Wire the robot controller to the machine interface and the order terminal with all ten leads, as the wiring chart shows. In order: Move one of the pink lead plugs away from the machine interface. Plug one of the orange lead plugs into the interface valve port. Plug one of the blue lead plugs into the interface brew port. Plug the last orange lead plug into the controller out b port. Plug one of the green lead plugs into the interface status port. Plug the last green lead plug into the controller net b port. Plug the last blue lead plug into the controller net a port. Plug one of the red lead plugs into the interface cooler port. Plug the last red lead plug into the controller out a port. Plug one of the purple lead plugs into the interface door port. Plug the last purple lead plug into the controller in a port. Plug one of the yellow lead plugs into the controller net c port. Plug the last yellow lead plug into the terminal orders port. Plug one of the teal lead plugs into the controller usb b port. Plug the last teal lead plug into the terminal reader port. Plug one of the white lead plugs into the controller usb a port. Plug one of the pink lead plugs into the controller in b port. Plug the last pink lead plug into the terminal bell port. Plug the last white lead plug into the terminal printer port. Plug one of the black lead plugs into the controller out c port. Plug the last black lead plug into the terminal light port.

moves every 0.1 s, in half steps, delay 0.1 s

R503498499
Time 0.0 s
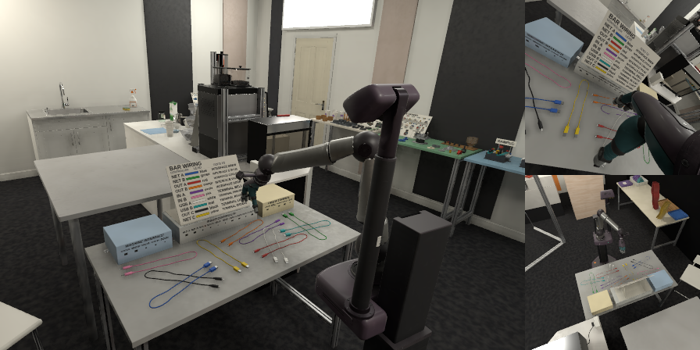C521 R492645557500600500453500588096t515488623i521606624m504606625r487607622l472604602e585564500

B501503501
B504509503
B508519505
B512528508
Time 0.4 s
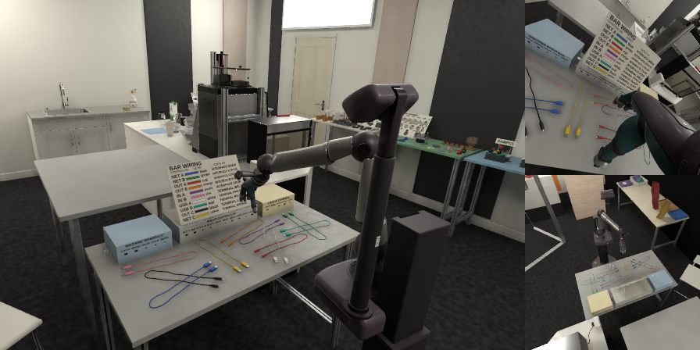C521 R488644556500600500452500588096t515488623i521606624m504606625r487607622l472604602e580564500

B515537511
B518545513
B521551515
B523556517
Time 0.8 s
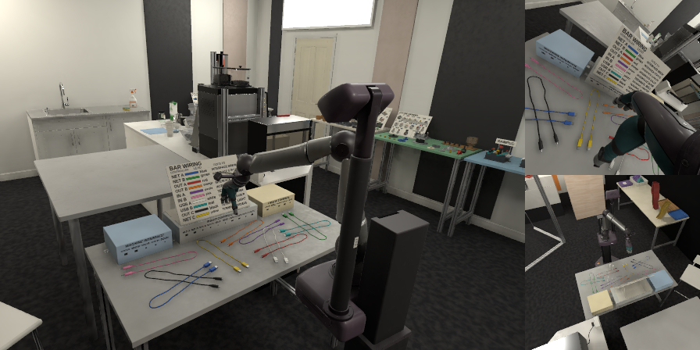C521 R465645549500600500449500586096t515488623i521606624m504606625r487607622l472604602e560564497

B524560518
B525562518
B525563518
B525563519
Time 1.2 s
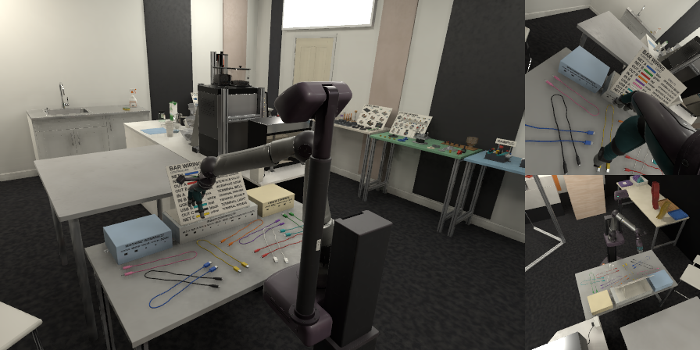C521 R432645538500600500445500583096t515488623i521606624m504606625r487607622l472604602e530564491

B524561518
B523558517
B521553516
B519547514
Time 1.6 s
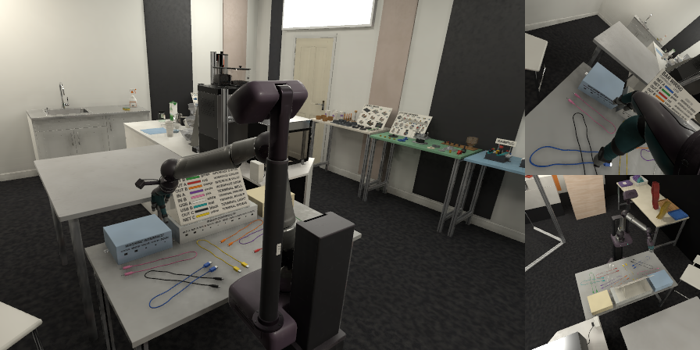C521 R402645525500600500440500580096t515488623i521606624m504606625r487607622l472604602e503564483

B517539512
B513531509
B509523507
B506514504
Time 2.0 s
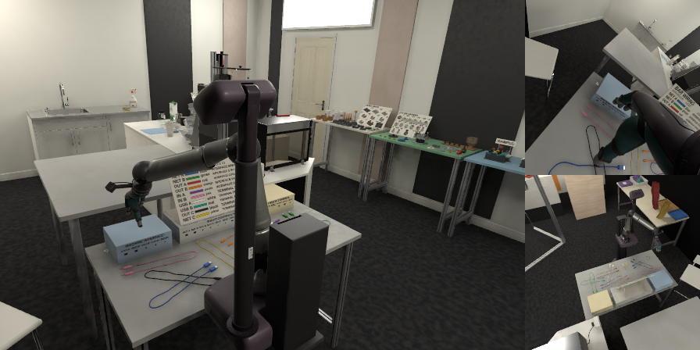C521 R386645518500600500438500578096t515488623i521606624m504606625r487607622l472604602e488564479

hold
hold
hold
hold
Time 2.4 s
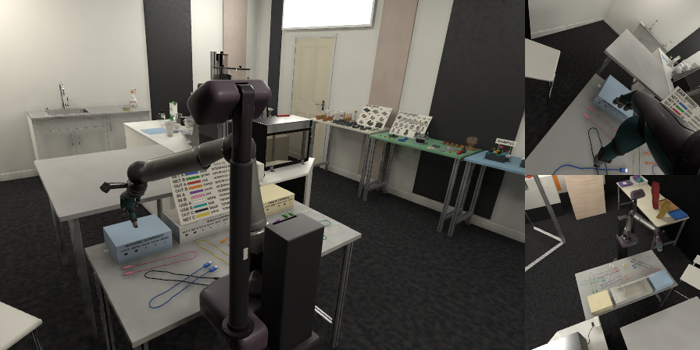C521 R385645517500600500438500578096t515488623i521606624m504606625r487607622l472604602e486564478

hold
hold
hold
hold
Rm500497500
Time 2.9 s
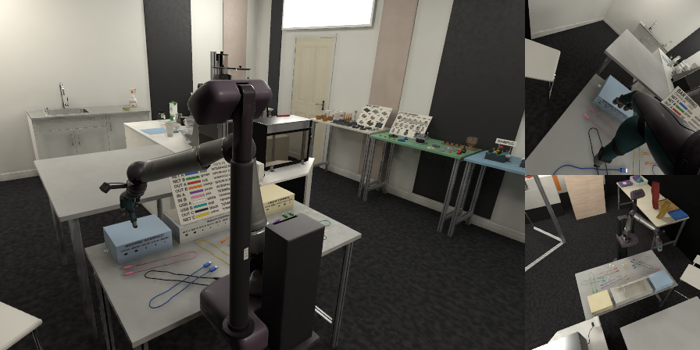C521 R384645517500600500438500578096t515488623i521606624m504606625r487607622l472604602e486564478

Ri498500500m500480498r500487501l500497502
Ri496500500m500453483r500460494l502476507
Ri495500500m502444459r502439468l506444494
Rm502460454r503449451l507439465
Ri498500500m502484467r502475452l504461454
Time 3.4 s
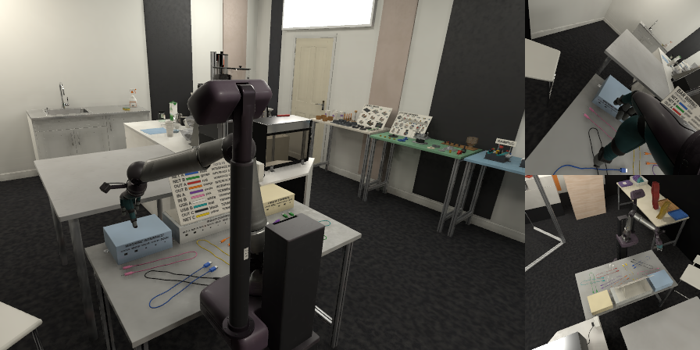C521 R384645517500600500438500578075t515488623i517605624m505551598r488553604l476562606e486564478

Rr501495473l502490464
Rm500499496l500500488
Rt500502501i499498501l501501494
R500504509499500502500t500512501i500489501m500500499
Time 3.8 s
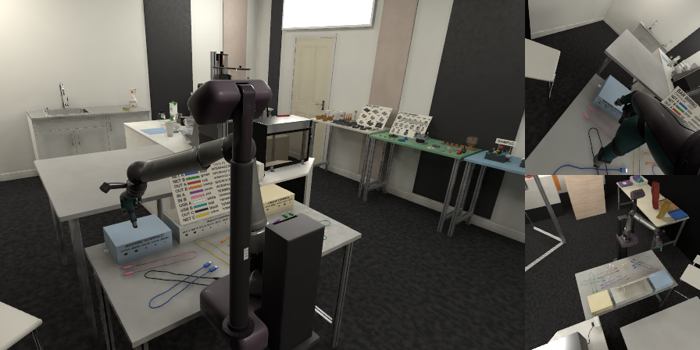C521 R384645517500600500438500578072t515488623i516605624m506543575r490540566l478538562e486564478

R495512520498500504500i500488501
R490530535495502506500t500513501i500488499
R485548546493504510500i500488489
R484572554490504513500t500503498i501486483
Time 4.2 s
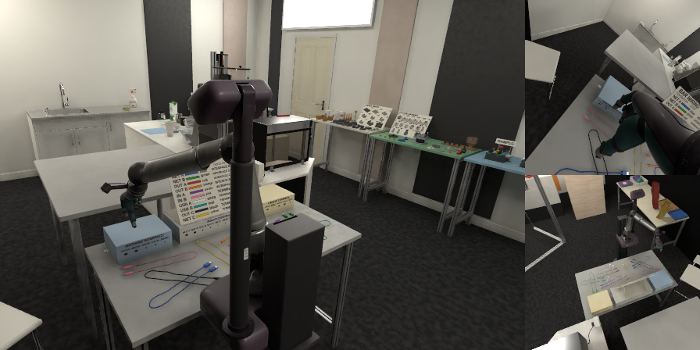C521 R383648521498600498438500579050t515502625i515590625m506544574r490540566l479539559e482565480

R484590554488504516500t500506493i501489484
R487604551486506520500t500510486i501491492
R491612544485506522500t501511483i501490498
R494616537485506522500t501510487i501493500
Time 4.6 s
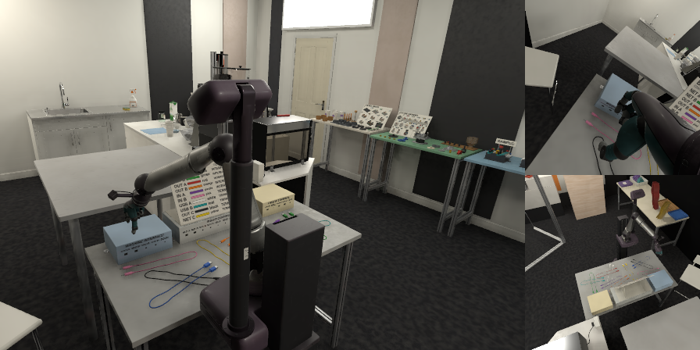C521 R379665530488599491441500580033t516512616i516575608m506544574r490540566l479539559e473568486

R496618533485506522500t501510494i501495500
R495618531487506523500t501510498i500496500
R493618534488506521500t499503499i500496499m500500499r500500499
R494616532488506521500t499496500i500499500m501500500r501500500
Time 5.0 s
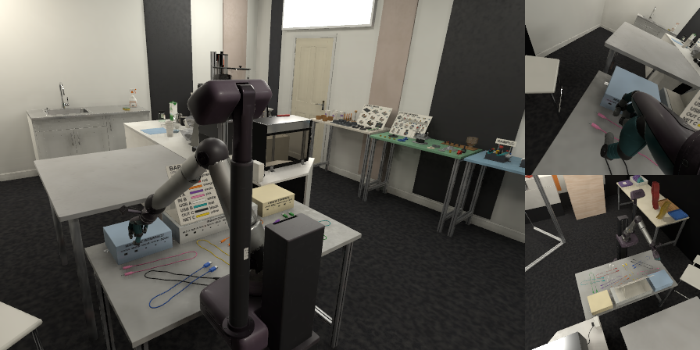C521 R376686536475595483443500582017t517524606i517567608m506544574r490540566l479539559e460576494

R494614532489506519500t500501500i500499500m500500501r500500501
R495604531490504517500m500500501r500500501
R497590530491504514500
R500570524494502513500t501504500
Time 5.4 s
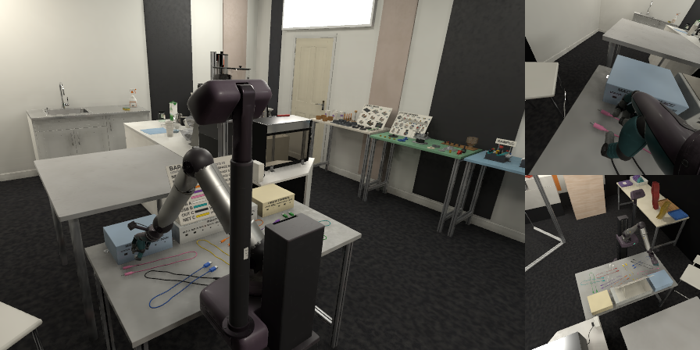C521 R374706541464591477446500584015t517524606i517566608m506543575r490540567l479539559e449588506

R501552518496502509500t501508498i502492497m500500498r500500498l500500499e472544531
R501530512t500500501i500501500m500500499r500500499
Rt500499500i500502500l500500501
Rt500498501m500500501r500500501l500500501
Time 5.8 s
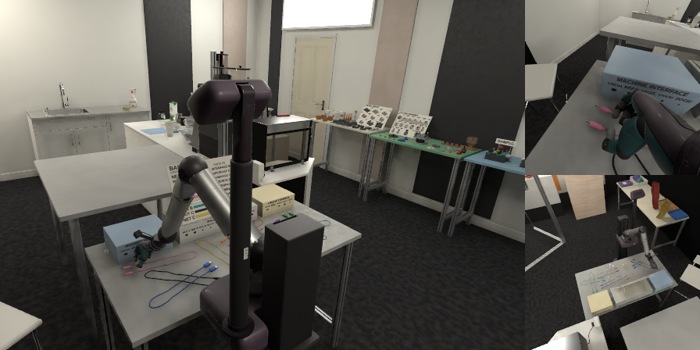C521 R374715545460588475447500584010t517529606i518563607m506543573r490540565l479539558e446594510

Ri499501501
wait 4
R504498500
hold
hold
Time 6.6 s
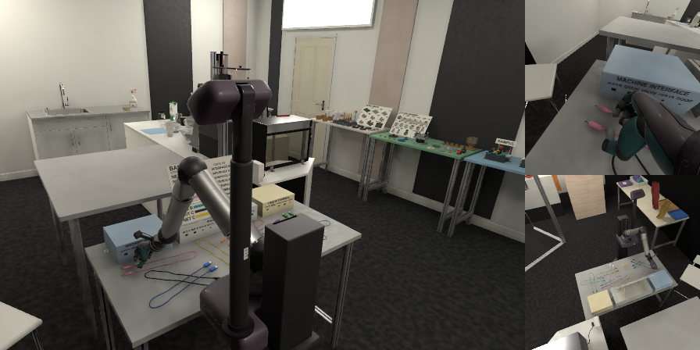C521 R374715545460588475447500585012t518528607i517566608m506543574r490540566l479539560e446594510

hold
R491502491500502500500
R479508484500504500500
R466518473500506500500
R463526470500506500500
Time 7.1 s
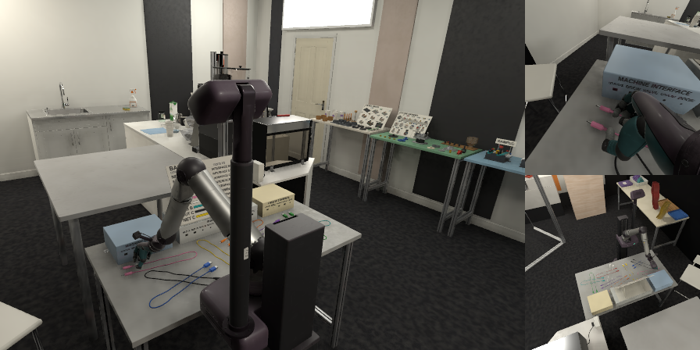C521 R371716543460588476448500585012t518528607i517566608m506543574r490540566l479539560e442595507

R472538474
R485544484
R496542494
R498530499
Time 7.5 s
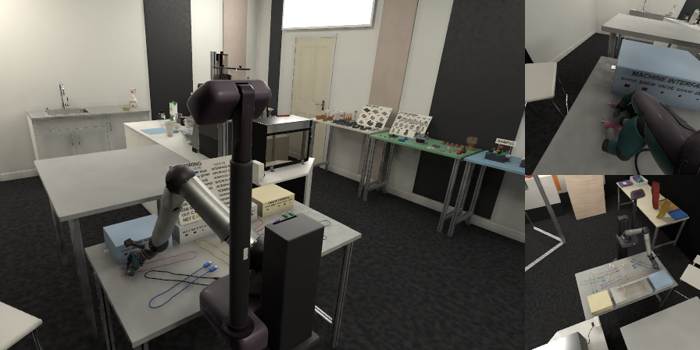C521 R367723539459588476450500586012t518528607i517566608m506543574r490540566l479539560e435601503

R500516500
hold
hold
Rt500505500i501495500
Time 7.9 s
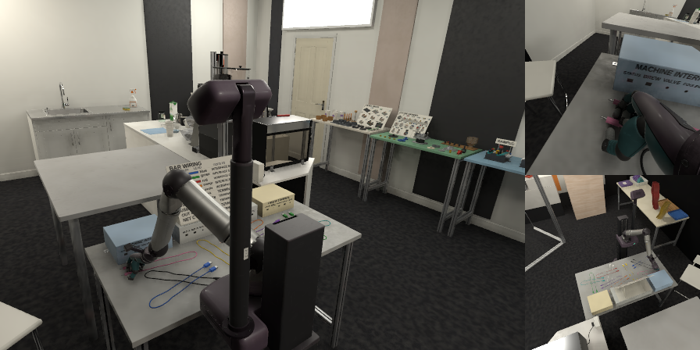C521 R366726539459588477450500586012t518528606i517566608m506543574r490540566l479539560e434603503

hold
hold
Ri500495500
Ri500495500
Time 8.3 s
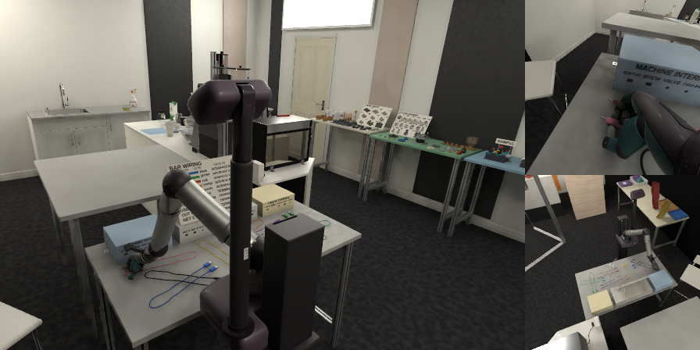C521 R366726539459588477450500586005t518532606i518561608m506543574r490540566l479539560e434603503

R503500497t499502500i499500500
R505496498t500503500i500502500
R505488498t500504500
R503480499
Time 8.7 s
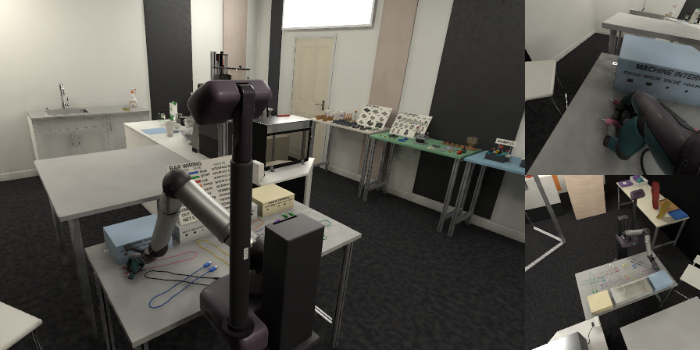C521 R366726539459588477450500586002t518534606i518560608m506543574r490540566l479539560e435603503

R503472499t500503500
R503470499t500503500
R502474501
R502478501
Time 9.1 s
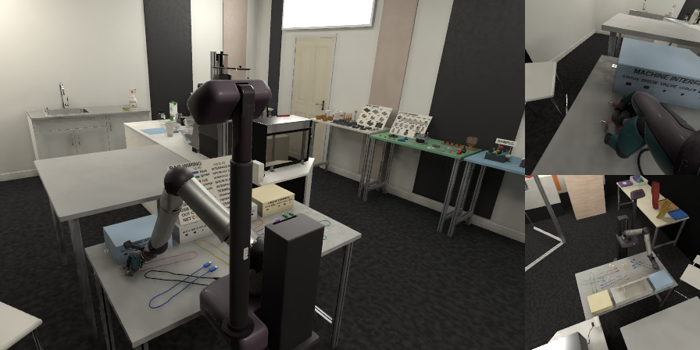C521 R366721539459588476450500586000t518538606i518561608m506543574r490540566l479539560e437599502

R502488501t499501500
Rt499502500
Rt500503500
Rt500503500
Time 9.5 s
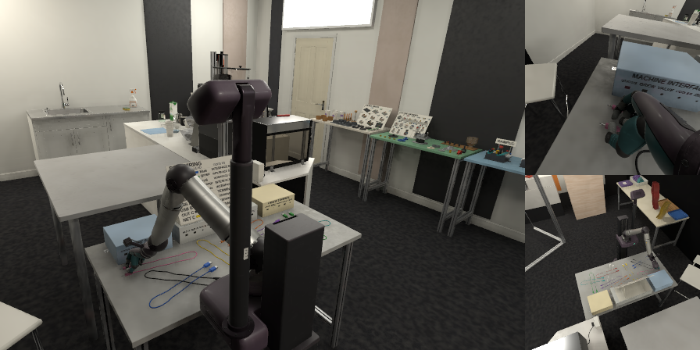C521 R366719539459588476450500586000t517540607i518561608m506543574r490540566l479539560e438598503

Rt500500499i500498499
Rt501503497i501494498m500500498r500500498l500500498
Rt500491500i500503500m500501500r499500500l501500500
R503500499500494500500t500486503i499507501m500500501
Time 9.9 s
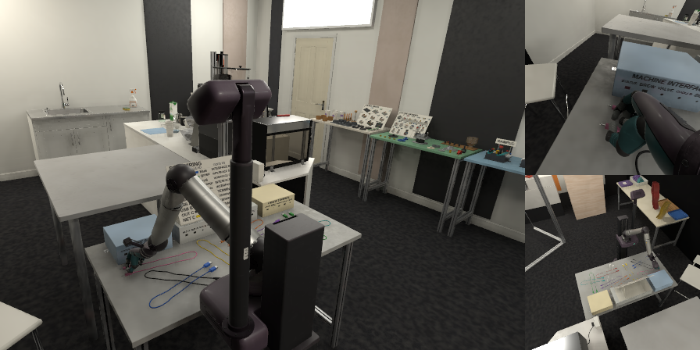C521 R366719539459588476450500586000t518542605i519557607m506543573r490540565l478539559e438598503

R503504497500490500500t499486503m500500501r500500501l500500501
R505518498500490500500
R505532498t500497499
R505534498i500501500
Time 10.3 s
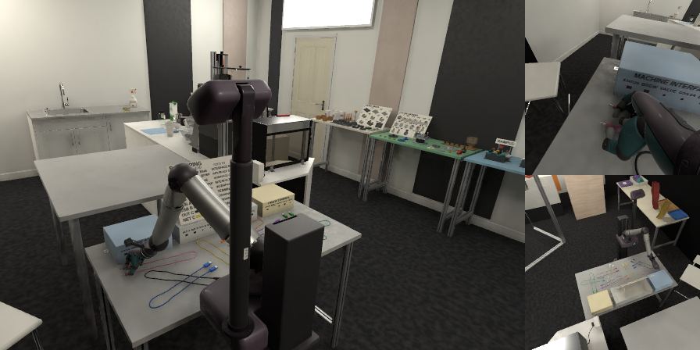C521 R367721539461588475446500584012t517528608i518565608m506544574r490540566l478539560e438600506

R503524497t500500499
R501512498
hold
hold
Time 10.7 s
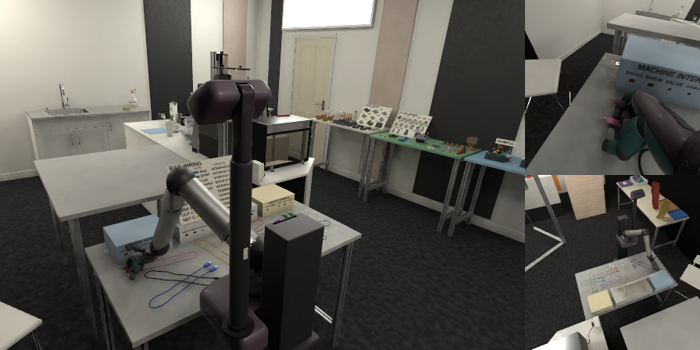C521 R367726539461588474445500584012t517528606i518566608m506543574r490540566l478539560e436603507

hold
Rt500505500i500495500
hold
Ri500495500
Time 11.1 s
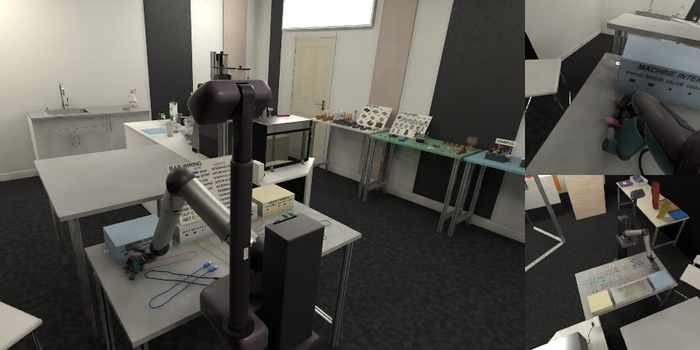C521 R366726539461588474445500584007t518531606i518563608m506543574r490540566l478539560e436603507

Ri501495500
R503498499t500501500i501495500
R503494499t500498500i501495500
R503488499t499496500i500495500
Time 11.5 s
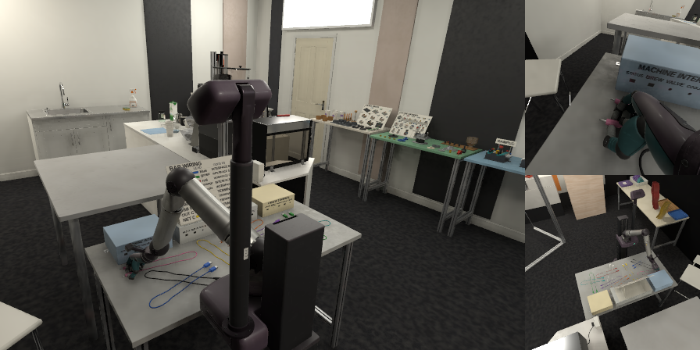C521 R367725539461588474445500584003t518533606i519558608m506543574r490540566l478539560e436603507

R501480498t500501499i500498499
R501474498t501508497i501495496m500500498r500500498l501501498
R503470499t501513495i502492494m500500497r500500497e508482488
R503472499t500503501i500497501m500500501r500500501l500500501e509482491
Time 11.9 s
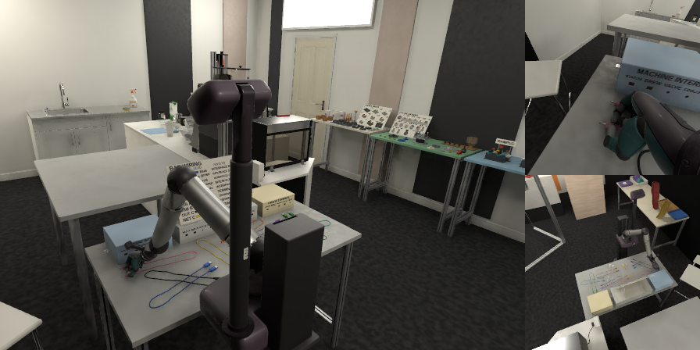C521 R366722538461588474445500584000t518538604i520552605m506543572r490540565l479540558e438600506

R503504499t499500502i499499503r500500502e498506504
Rt499500503i499500503r500500502
Rt500502501
Rt500504500
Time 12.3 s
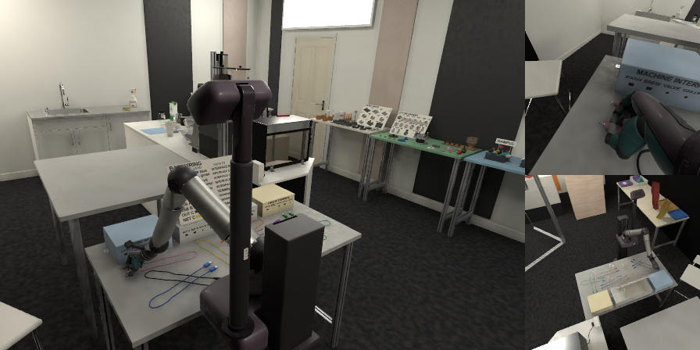C521 R366723538461588474445500584000t517538607i519552608m507543574r490540566l478539560e438600506

R503498499t500503500
R503500497t500501499i500499499
R507504494500496500500t500496500i500503499
R511510490t500491500i499510500
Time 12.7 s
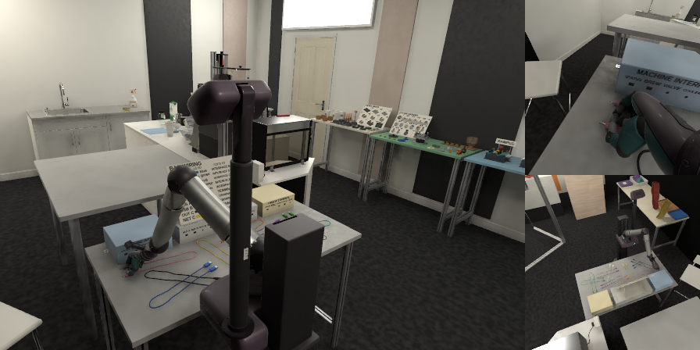C521 R367723538461588474445500583000t517539606i519552608m507543574r490540566l478539560e438600506

R510516492500496500500t500489500i498513500
R506518496t500490500i499511500
Rt500495500i498509501
Ri499503500
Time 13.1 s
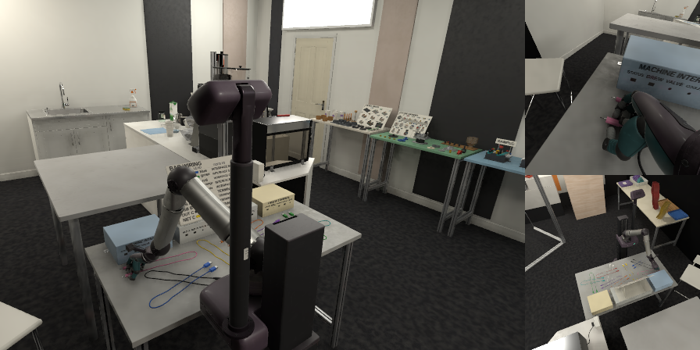C521 R368726537462588473443500582012t518528606i518566607m507543574r490540566l478539560e437602507

hold
Ri500499500
hold
Rt500505500i501495500
hold
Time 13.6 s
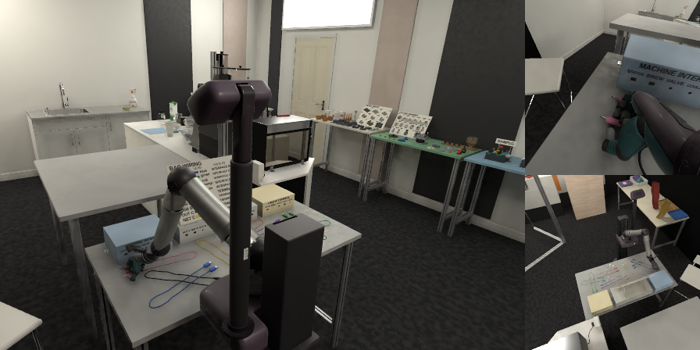C521 R368726537461588473443500582012t517528606i517566607m506543574r490540566l478539560e437602507

Ri501495500
Ri500495500
Rt500501500i500495500
Rt500501500i500495500
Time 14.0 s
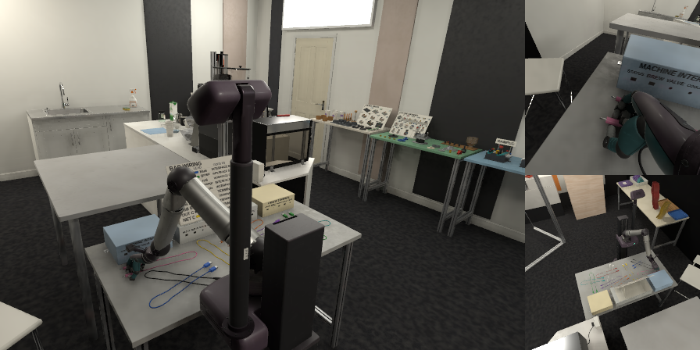C521 R368726537461588473443500582004t518533606i518560608m507543574r490540566l478539560e437602507

Rt500503500i500501500
Ri500501500
Rt500502499i501497499m500500499r500500499l501500499
Rt500505497i501491496m500500497r500500497l501500497
